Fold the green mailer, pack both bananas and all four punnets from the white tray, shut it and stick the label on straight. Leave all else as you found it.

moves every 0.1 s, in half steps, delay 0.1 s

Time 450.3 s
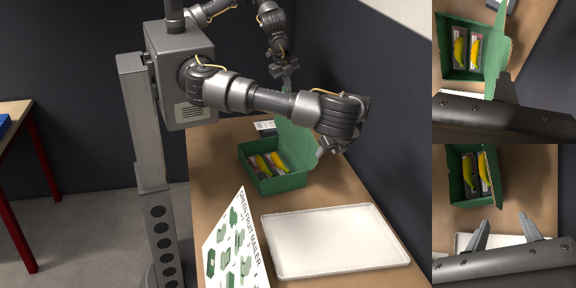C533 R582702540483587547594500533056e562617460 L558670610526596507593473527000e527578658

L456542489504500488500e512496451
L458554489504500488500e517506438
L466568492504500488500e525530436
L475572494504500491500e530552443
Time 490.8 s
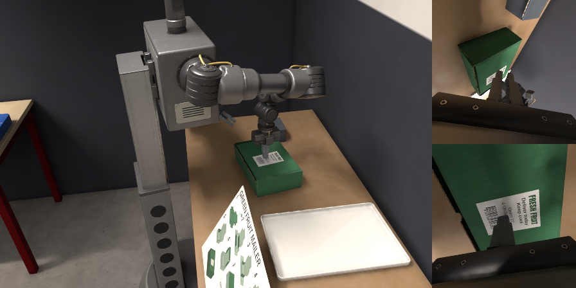C533 R531735583500600500596500527000e563632543 L502718629578554467561422516009e417665705

R479518494500500500500e494516505
R494522498
R498518499
R501512498
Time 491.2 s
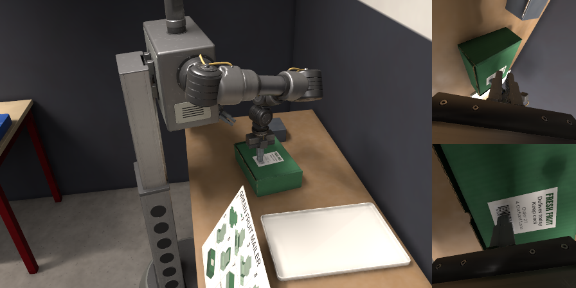C533 R527738582500600500596500527000e561635544 L502718629578554467561422516009e417665705

hold
hold
hold
R500480500500500500540 L502500501500500500540
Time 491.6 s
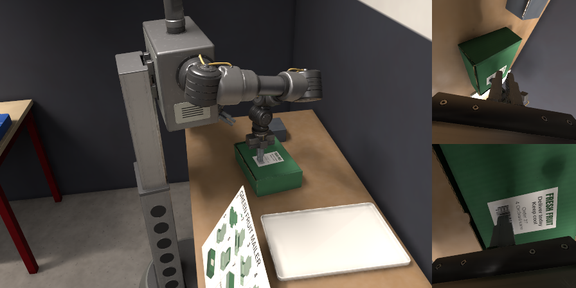C533 R527738582500600500596500527000e561636544 L502718629578553467561422516009e417665705

R501452498500500500540 L502500501500500500540
R510432493500500500540 L500500500500500500540
R519430484500500500540 L498500499500500500535
R542434471500500500540e526438459
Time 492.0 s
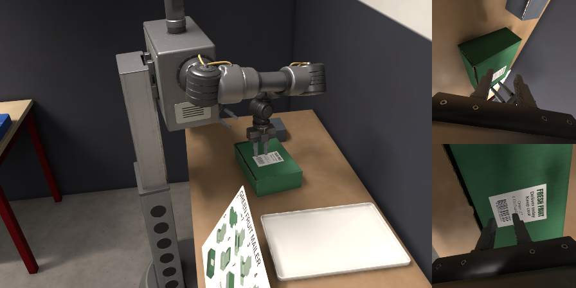C533 R529726581500600500596500526046e564627542 L502718629578553467561422517054e417665705

R558442459499500502533e529436442
R570448453
R570452453
R569450452
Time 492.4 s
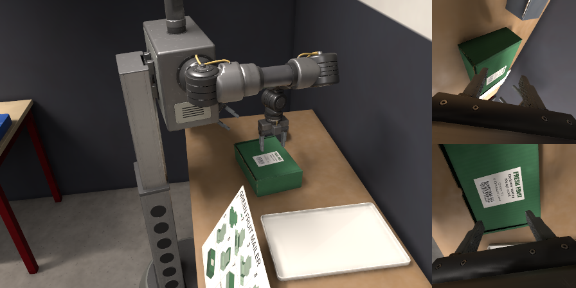C533 R540716573500600500596500526079e569617532 L502718629578554467561422517060e417664705

R569450452
R568450453
R565454456
R542470471
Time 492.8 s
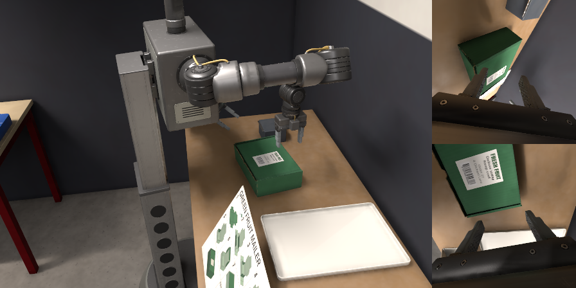C533 R555705563500600500596500527079e572607515 L502718629578553467561422517060e417664705

hold
hold
hold
hold
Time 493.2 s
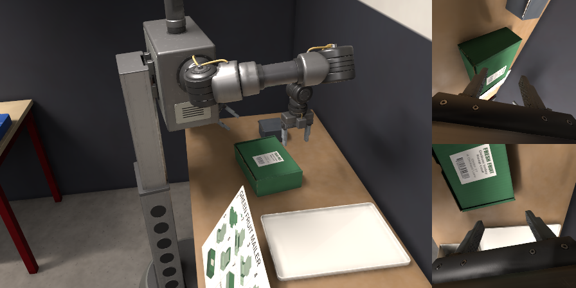C533 R558703561500600500596500526079e572604510 L502718629578554467561422516060e417664705

hold
R502502501 L500500497
hold
hold
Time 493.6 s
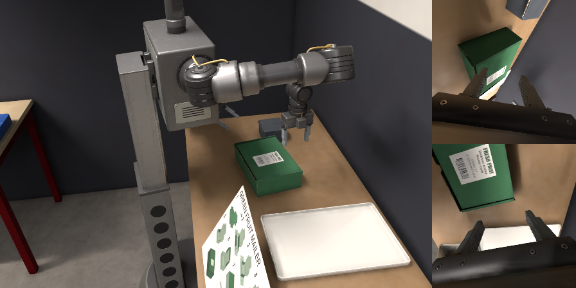C533 R559703561500600500596500526079e572604510 L502718629578554467561422516060e417665705

hold
hold
hold
hold
hold
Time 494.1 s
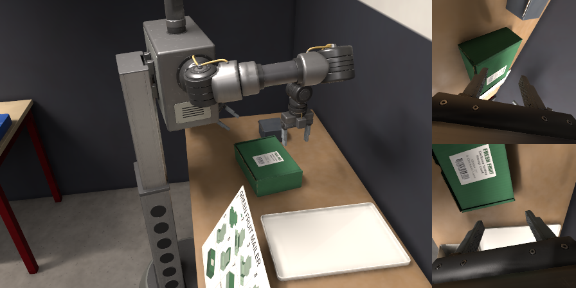C533 R558703561500600500596500526079e572604510 L502718629578554467561422517060e417665705

hold
hold
hold
hold
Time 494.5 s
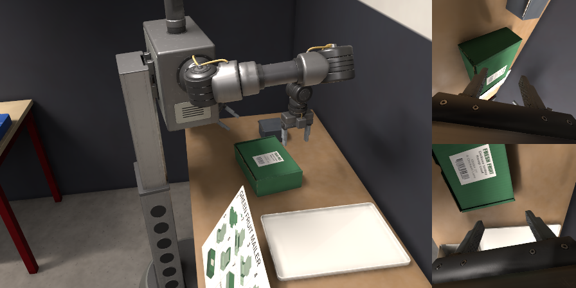C533 R558703561500600500596500526079e572604510 L502718629578554467561422517060e417665705

hold
hold
hold
hold
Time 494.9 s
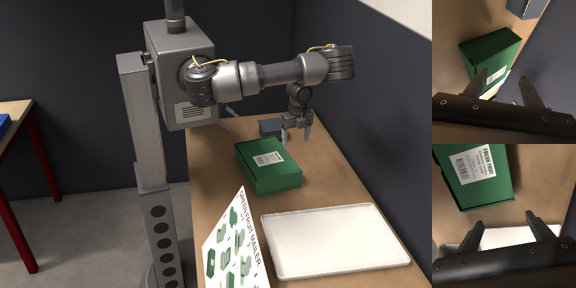C533 R558703561500600500596500526079e572604510 L502718629578554467561422517060e417665705

done
